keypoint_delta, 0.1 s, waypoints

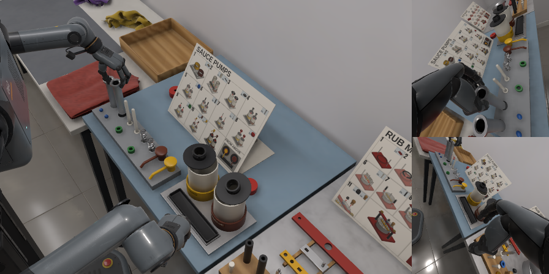R -86 855 438, 0 100 0, 32 0 95, 63, tips 17 7 123, 27 87 125, 6 87 124, -13 40 67. L -329 921 1115, 0 100 0, -98 0 21, 33, tips 16 -21 123, 26 -71 124, 6 -71 124, -13 -41 58. Base. Camera 1967, 0 74 68, 100 0 0

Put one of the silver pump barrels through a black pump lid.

R499500499503501505500500497t500500500i500500500m500500500r500500500 L502485500514500498486500504t503475493i499512497m500511496r500500499 B500500500
